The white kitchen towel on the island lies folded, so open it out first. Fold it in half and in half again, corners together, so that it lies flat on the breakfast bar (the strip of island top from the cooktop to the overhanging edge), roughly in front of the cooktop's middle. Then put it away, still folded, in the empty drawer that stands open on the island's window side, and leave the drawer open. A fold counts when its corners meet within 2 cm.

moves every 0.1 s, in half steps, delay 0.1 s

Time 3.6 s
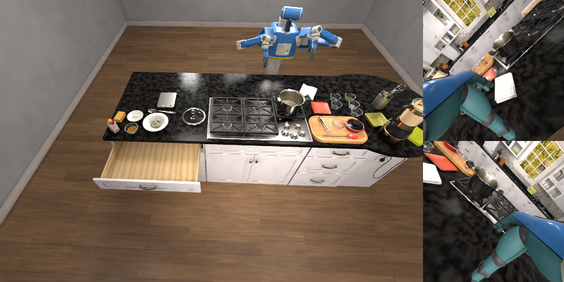C552 R629804734500600500495500400096t515488623i521606624m504606625e575794807 L743788745500600500505500600096t515512623i521394624m504394625e817778785

R484508504t500508503i500495502 L527548435e525512525
R482512506t500504501i500497501m500496500 L540566415
R484512504t500505500i500496500m500495500 L540566413
R482514504t500503500i500498500m500495500 L540566413498500500500
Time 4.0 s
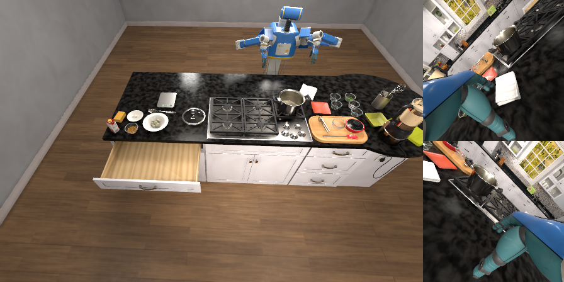C552 R626806734500600500495500400091t515494625i521600626m504601625e573795811 L748799731500600501505499600096t515512623i521394624m504394625e820782788

R480512506t500504500i500493499m500495500 L538566413
R480512506t500504500m500495500 L538566415496500500500
R480512508t500504500i500495498m500495500 L536566415
R480512506t500504500i500499499m500495500 L538566413
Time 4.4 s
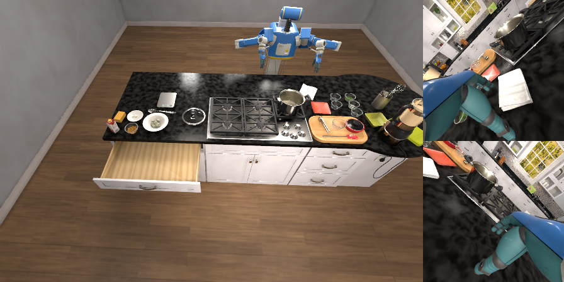C552 R622809735500600500495500400079t515500625i521592625m504595625e571795815 L755812714500600500505500600096t515512623i521394624m504394625e820789787

R480512506t500504500i500495500m500495500 L538564413
R480512504t500504500i500495500m500495500 L538564413
R480512506t500509500i500495500m500495500 L536566413
R480512506t500509500i500495500m500495500 L536566415496500500500
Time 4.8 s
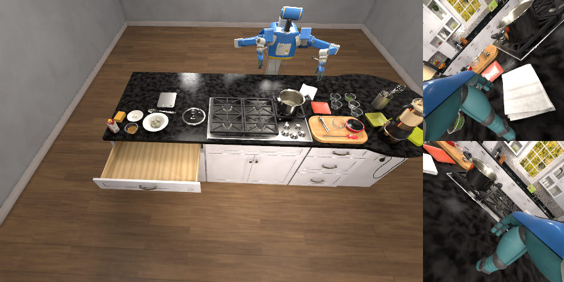C552 R618812736500600500495500400067t515505625i521586625m504589625e570795820 L762825697500600500505500600096t515512623i521394624m504394625e817796783

R482512506t500503500i500496500m500495500 L534562421
R488506504t500503500i500497500m500495500 L525540447
Rt500508500i500494500m500497500
Rt501521497i500486499m500494499 L502500498
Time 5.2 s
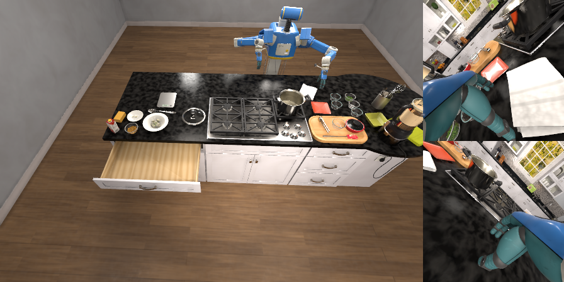C552 R615814736500600500495500400055t515512625i521581625m504583625e569795823 L767834685500600499505501600096t515512623i521394624m504394625e814801780

Rt500504500i500497500m500497500
Rt500493500i500505500m500500501
Rt499488501m500502501
hold
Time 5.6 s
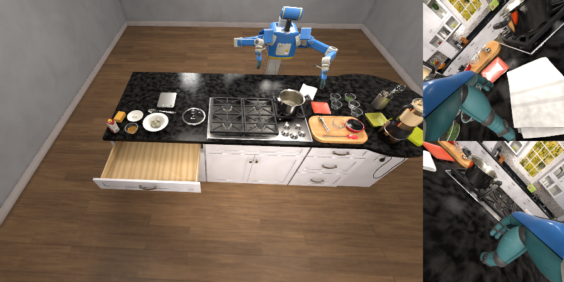C552 R615814736500600500495500400051t515514624i521580625m504581626e569795823 L767833685500600498505502600096t515512623i521394624m504394625e814801780

R500496502 L502496502
L502494504
Le502492502
R502496504
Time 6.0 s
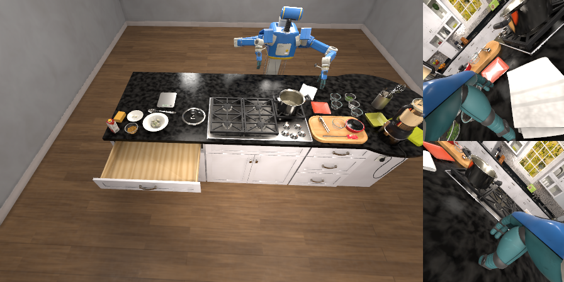C552 R615814736500600500495500400054t515512625i521581625m504582626e569795823 L767833685500600498505502600096t515512623i521394624m504394625e814800780

hold
hold
L464514499502504500500
L430530496504506500500
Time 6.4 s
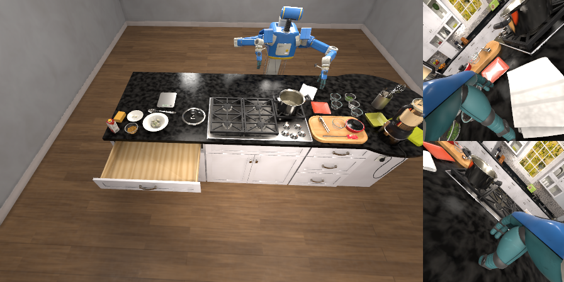C552 R616813736500600500495500400055t515512625i521581625m504582626e569795823 L766834685500600498506502600096t515512623i521394624m504394625e813800779

L406542494504506500500
L410540492502506500500
L426544496502504500500
L444546497502504500500
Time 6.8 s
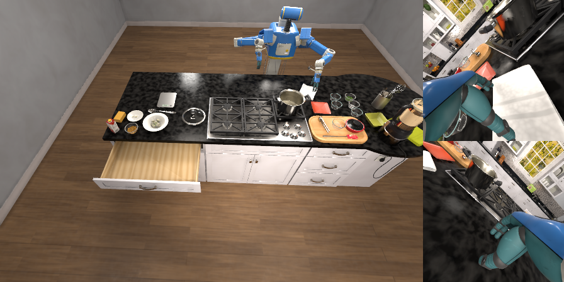C552 R615814736500600500495500400055t515512625i521581625m504582626e569795823 L748843684500600501510499600096t515512623i521394624m504394625e804805772

L470552501
L488552506
L501536528
L503514550
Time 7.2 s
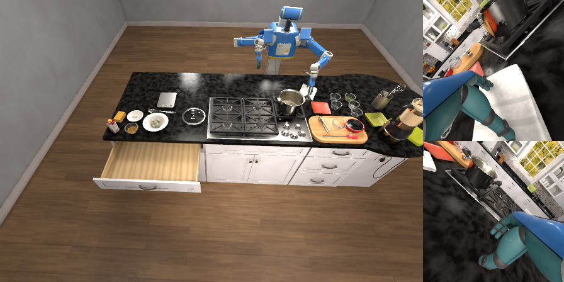C552 R615814736500600500495500400055t515512625i521581625m504582626e569795823 L744852685500600502511498599096t515512623i521394624m504393625e802810772

L505500566e541494529
L505498568e537494527
L505498546
L502500520
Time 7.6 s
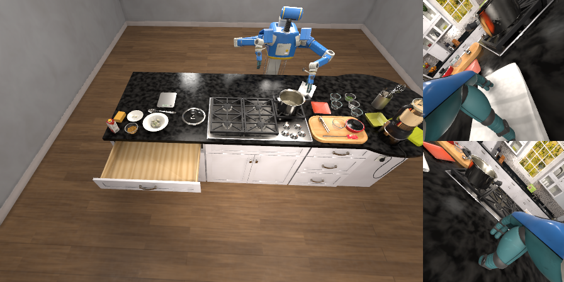C552 R615813736500600500495500400055t515512625i521581625m504582626e569795823 L745852696500600501511499599096t515512623i521394624m504393625e809809777

Lm500501500
hold
hold
hold
Li500501500m500501501 B500499500
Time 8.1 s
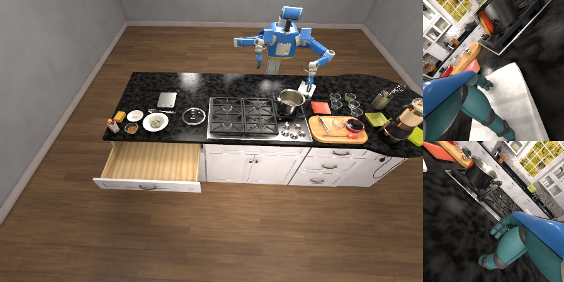C552 R615813736500600500495500400055t515512625i521581625m504582626e569795823 L745852697500600501511499599096t515512623i521394624m504393625e810809777

B500497500
B500496500
B500495500
Lm500501500 B500493500
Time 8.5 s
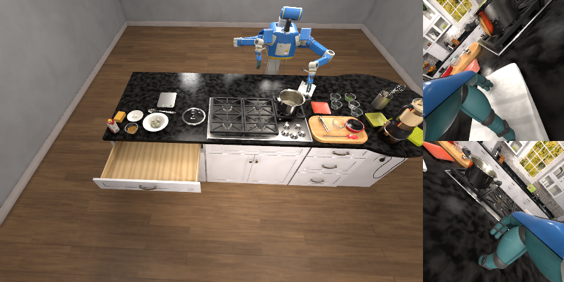C552 R614813736500600500495500400055t515512625i521581625m504582626e567795823 L744852697500600501511499599096t515512623i521395624m504394626e808809777

B500492500
B500491500
B500491500
B500490500
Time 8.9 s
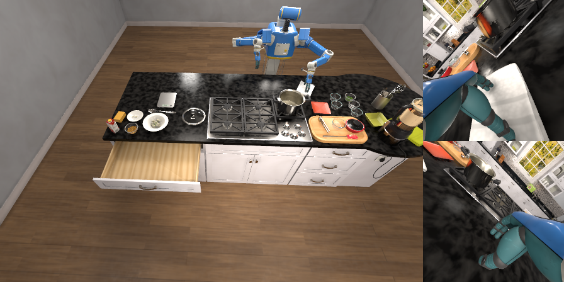C552 R611813737500600500495500400055t515512625i521581625m504582626e564795823 L740852697500600501511499599096t515512623i521395624m504394626e805809777

B500489500
B500489501
Lt501500500m501500500 B500489501
Li501502500 B501489500
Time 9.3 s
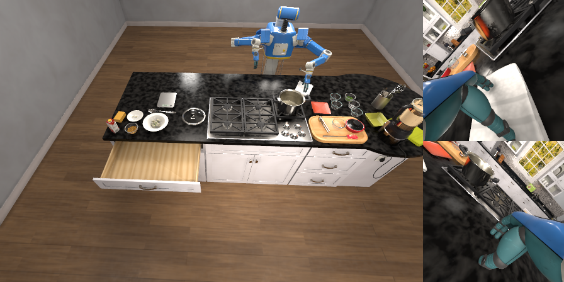C552 R606813737500600500495500400055t515512625i521581625m504582626e559795823 L736852697500600501510499599096t515512623i521395624m504394626e800809778

Li501503501 B501489500
Li500504501 B500490500
Li500505501 B500491500
Li500505501 B500491500
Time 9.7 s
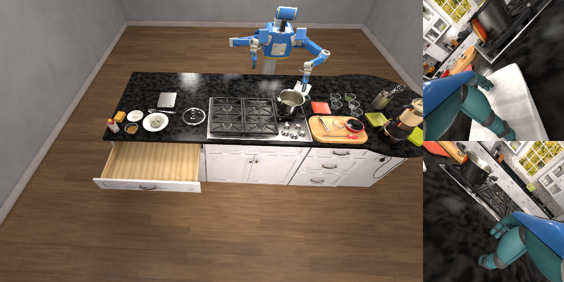C552 R602814737500600500495500400055t515512625i521581625m504582626e555795823 L731852697500600501510499599096t516513623i521398625m504394625e796809778

Li500506502m500499500 B500492500
Lm500499499 B500493500
Li499505501 B500495500
Lt500499500 B500496500
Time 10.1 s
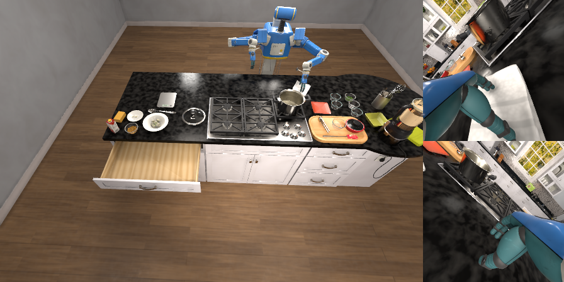C552 R599813737500600500495500400055t515512625i521581625m504582626e552795823 L728852697500600501510499599096t516513623i521403626m504394625e793809778

hold
Li500503501m500498500 B500499500
Li500502501 B500495500
Li500503501 B500487500
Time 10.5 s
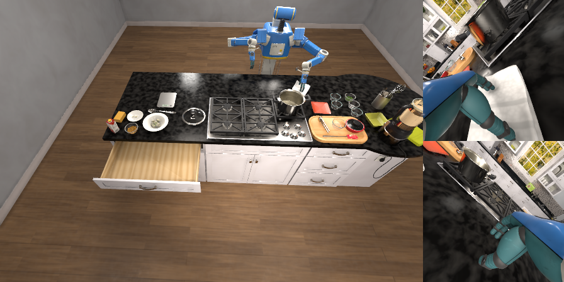C552 R598813737500600500495500400055t515512625i521581625m504582626e551795823 L728852697500600501511499599096t515512623i520404627m504394625e792809778

Li501502500m500499501 B500477501
Li501501500 B500467501
Li501500500 B500458501
Lt500499500 B501450501
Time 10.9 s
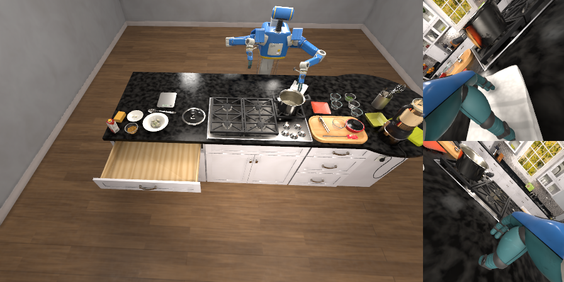C552 R587813737499600500495500400055t515512625i521581625m504582626e539795824 L717852698500600501510499599096t515512623i521404626m504394626e779809779

B501444501
Lt500498500 B501438501
Li500501500 B500433501
Lt501497500 B501429501
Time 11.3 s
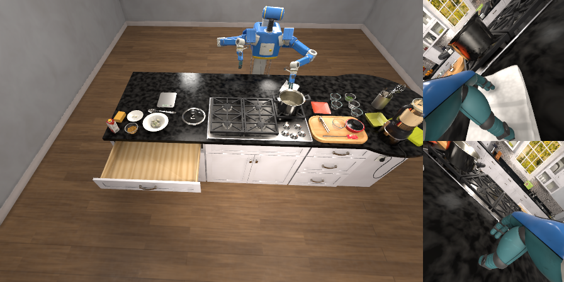C552 R562813738500600500495500400055t515512625i521581625m504582626e514795824 L691852699500600501510499599096t515510623i521403626m504393626e755809780

Lm500499499 B501427501
Li501500500 B501427501
Li501501500 B500427501
B500429501
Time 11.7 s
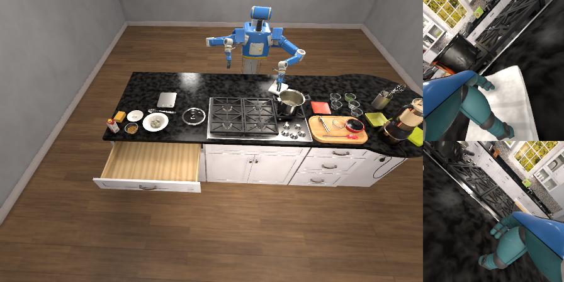C552 R532814739500600500496500400055t515512625i521581625m504582626e484795825 L661852700500600501510499600095t515508623i521403626m504393625e725809781

B501433501
Lt501499500i500502501 B501438501
Li500503501m500500501 B500444501
Li500502500 B500451501
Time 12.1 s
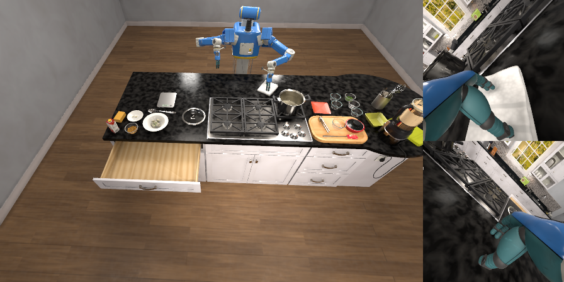C552 R505814739500600500496500400055t515512625i521581625m504582626e458795825 L635852701501600501509499600094t516507623i521404627m504393625e699809783

Li500501500 B501459500
R510494502 B501467500
B500477500
Lm500500499 B500487500
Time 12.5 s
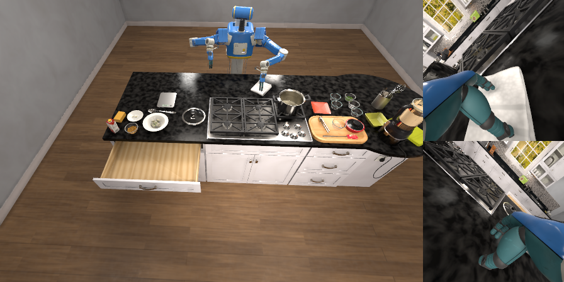C552 R491814740501600500496500400055t515512625i521581625m504582626e444795825 L621852702501600501509499600094t516507623i521404626m504393626e686809783

hold
hold
Lt501501500m500501500
Lt500503500
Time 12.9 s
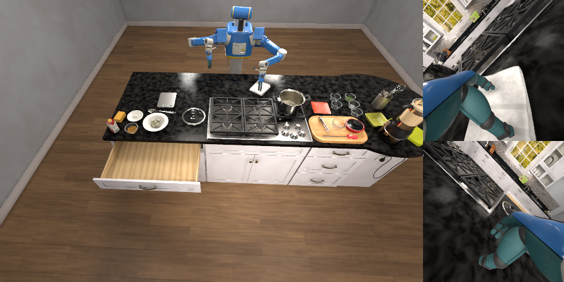C552 R491813740500600500496500400055t515512625i521581625m504582626e443795825 L621852702500600501509499600094t517508623i521404626m504393625e685809783

Lt499503500
Lt499501500
Lt499499500
Lt500498500
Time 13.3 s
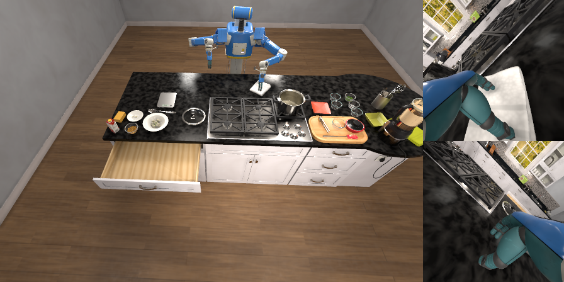C552 R491814740500600500496500400055t515512625i521581625m504582626e443795825 L621852702500600501509499600095t515510623i521404626m504394625e684809783

Lt500498500m501500501
hold
Li500499500
hold
Lt501499500
Lm500501500
L498498502500508500500
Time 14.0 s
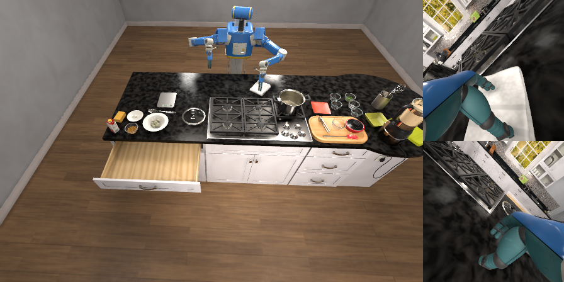C552 R491813740500600500496500400055t515512625i521581625m504582626e443795825 L621852702500600501509499600094t516508622i521404627m504393626e684809783

L490500502498522496500
L484500502496534494500i500499499
L480502504496540494500
L480500504496542494500
